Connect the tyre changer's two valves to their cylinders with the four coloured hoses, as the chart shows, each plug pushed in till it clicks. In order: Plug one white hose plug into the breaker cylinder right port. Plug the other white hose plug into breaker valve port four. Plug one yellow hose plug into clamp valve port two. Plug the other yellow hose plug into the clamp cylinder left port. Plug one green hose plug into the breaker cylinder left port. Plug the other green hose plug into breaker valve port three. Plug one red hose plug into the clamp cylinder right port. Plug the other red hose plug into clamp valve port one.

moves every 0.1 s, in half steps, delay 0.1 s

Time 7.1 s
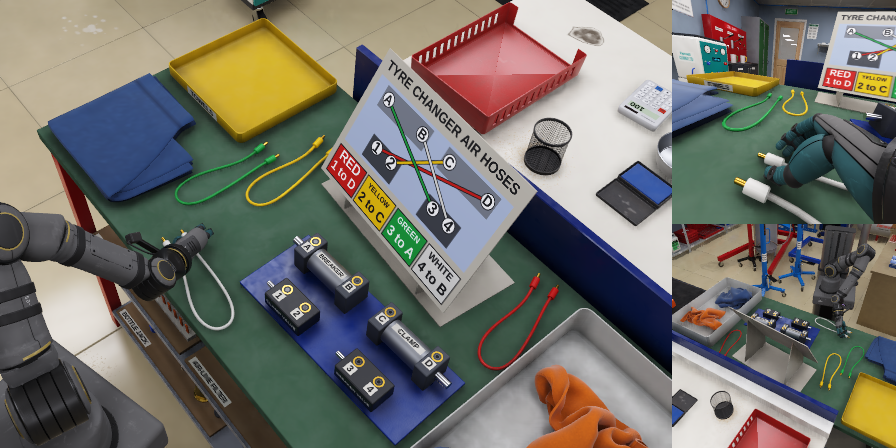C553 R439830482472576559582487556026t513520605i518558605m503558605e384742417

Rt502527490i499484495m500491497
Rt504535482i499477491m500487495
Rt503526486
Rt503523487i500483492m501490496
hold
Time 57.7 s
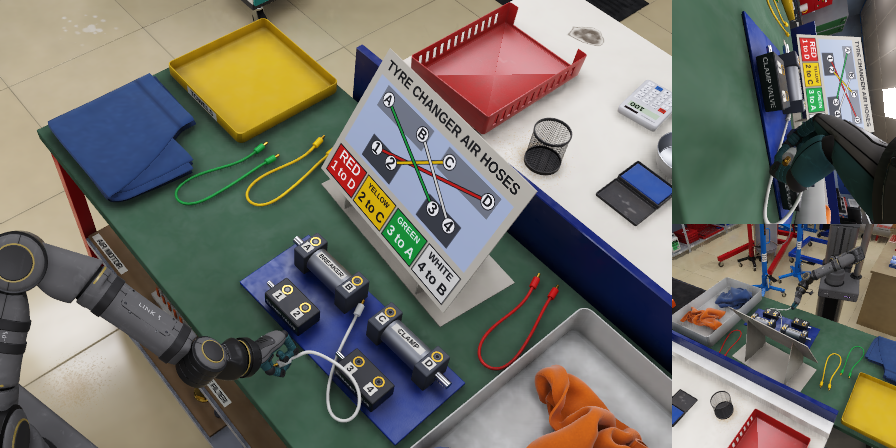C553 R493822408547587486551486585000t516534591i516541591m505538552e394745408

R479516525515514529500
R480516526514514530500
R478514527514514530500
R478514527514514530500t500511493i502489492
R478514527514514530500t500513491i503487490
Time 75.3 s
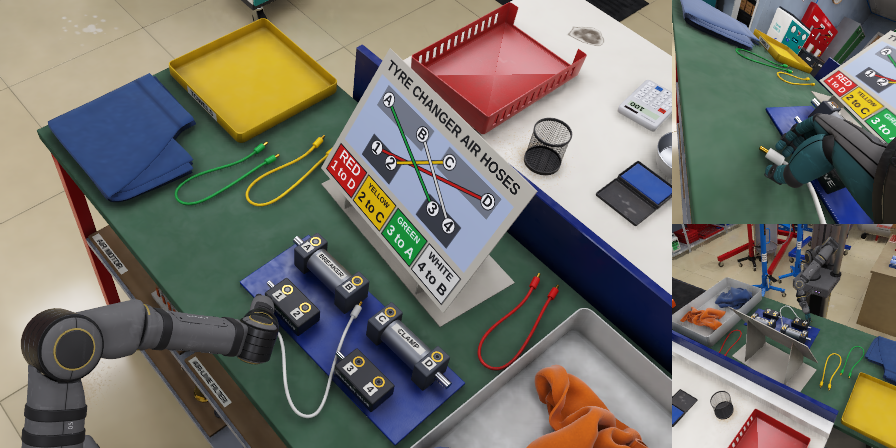C553 R475829432480597512530494595023t513522605i518557605m503557605e418744374

R499508496
R500508497
R500508497
R500508497
R502500499
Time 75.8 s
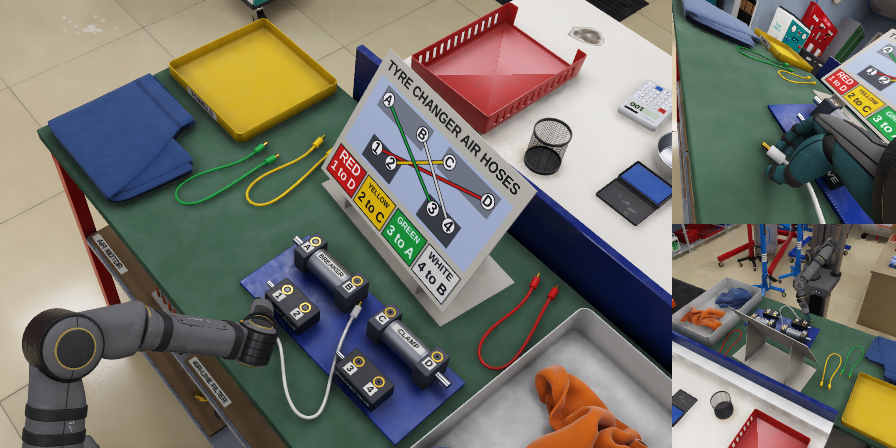C553 R475830431480597512530494595023t513522605i518557605m503557605e418745375

hold
Rt499499500
hold
Rt499499500
hold
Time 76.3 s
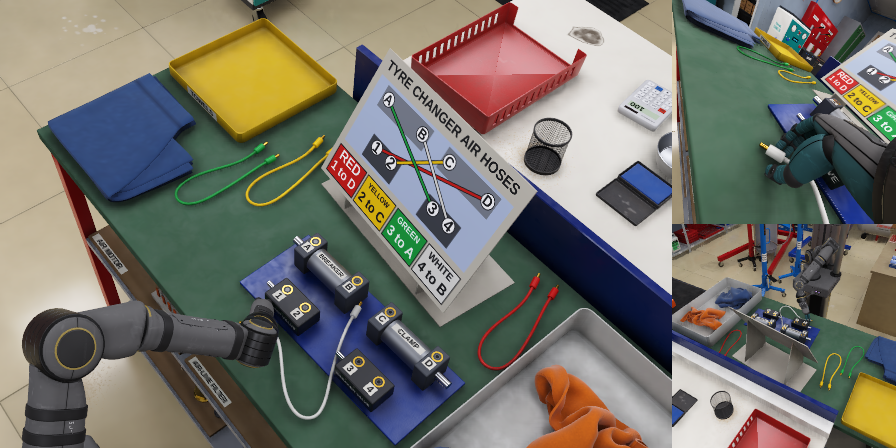C553 R475830431480597512530494595023t513522604i518557605m503557605e418745375

Rt499499500
hold
R500498500
R498498501
R496498501
R494498502
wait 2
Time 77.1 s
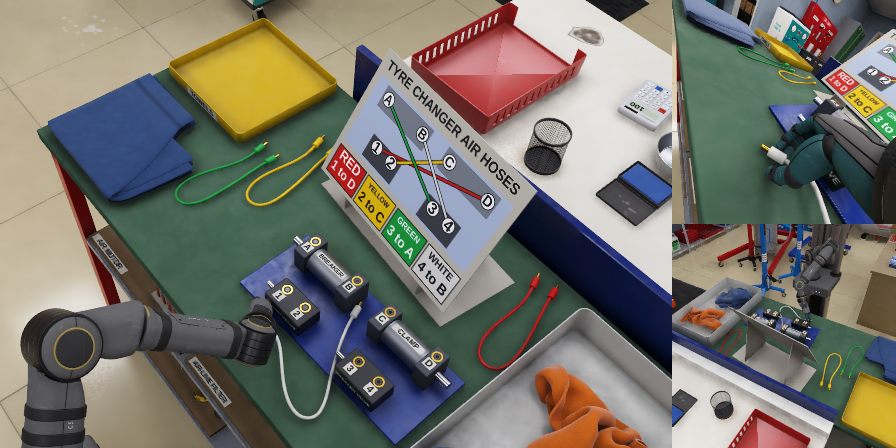C553 R474830432480597512530494595024t512521604i518557605m503557605e418744375

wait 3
R500502500
hold
hold
R500504497t501500500
hold
R502502499t501503500i500498500m500497500
Rt500504500i500496500m500495500
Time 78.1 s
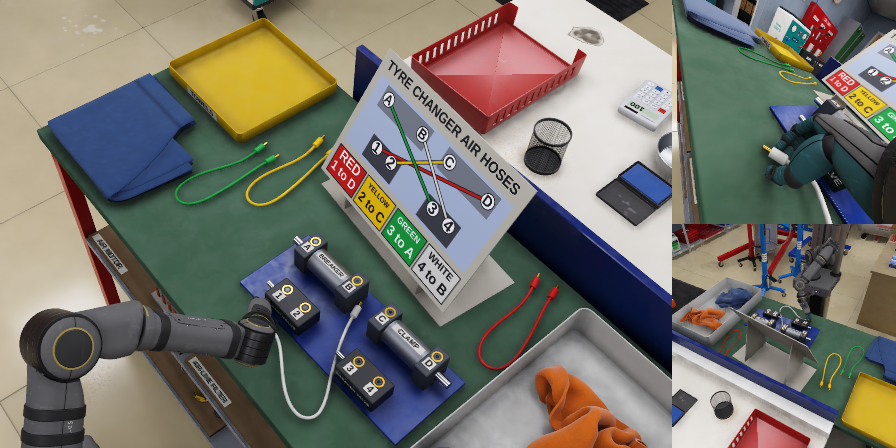C553 R474830432480597512530494595023t512522604i518557605m503557605e418744375

hold
Rt500504500i500496500m500495500
Rt500503500i500496500m500495500
Rt500503500i500496500
Rt500504500i500496500m500496500
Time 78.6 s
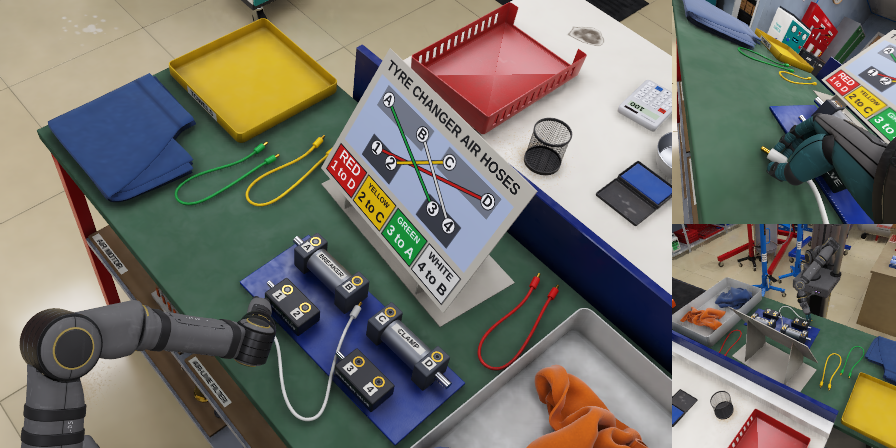C553 R474830432480597513530494595012t513527604i518552605m504550605e418745375

Rt500499500i500501500m500496500
Rt500503499i500498499m500499500
Rt501509497i499494498m500499499
Rt501514495i499491497m500498498
Rt501513496m500497499
